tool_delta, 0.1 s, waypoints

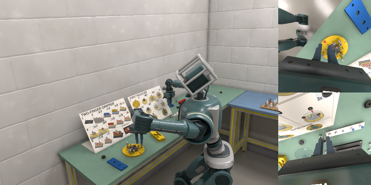R 239 738 1864, 2 100 1, 74 -2 67, 12. L -43 754 1255, -1 100 0, -97 0 25, 19. Base. Camera 861, -2 31 95, 100 6 0

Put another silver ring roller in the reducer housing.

R475387498501501505488 L504466490501500500500 B500500500
